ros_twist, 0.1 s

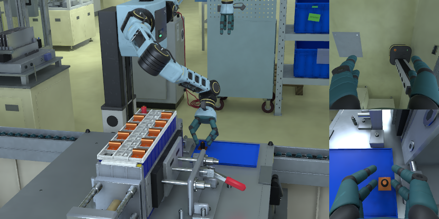R 377 -416 45, 0 -71 -71, -100 0 0, 30, tips 18 -23 131, 19 23 131, -19 23 131, -19 -23 131. L 371 343 337, 0 0 -100, 0 -100 0, 112, tips 19 66 131, 19 -66 131, -19 -66 131, -19 66 131. Base. Camera 666 -2009 734, -25 91 -33, 97 25 -3

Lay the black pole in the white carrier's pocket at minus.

right_twist: {linear: {x: 0.000, y: 0.000, z: 0.000}, angular: {x: 0.00, y: 0.00, z: 0.00}}
right_gripper: {position: 0.028}
right_thumb: {thumb_x: 0.000, thumb_y: 0.020, thumb_z: 0.000}
right_index: {index_x: 0.000, index_y: -0.026, index_z: 0.001}
right_middle: {middle_x: 0.000, middle_y: -0.020, middle_z: 0.000}
right_ring: {ring_x: 0.000, ring_y: 0.020, ring_z: 0.000}
left_twist: {linear: {x: 0.000, y: 0.000, z: 0.000}, angular: {x: 0.00, y: 0.00, z: 0.00}}
left_gripper: {position: 0.112}
left_thumb: {thumb_x: 0.000, thumb_y: 0.000, thumb_z: 0.000}
left_index: {index_x: 0.000, index_y: 0.000, index_z: 0.000}
left_middle: {middle_x: 0.000, middle_y: 0.000, middle_z: 0.000}
left_ring: {ring_x: 0.000, ring_y: 0.000, ring_z: 0.000}
cmd_vel: {linear: {x: 0.000, y: 0.000}, angular: {z: 0.00}}
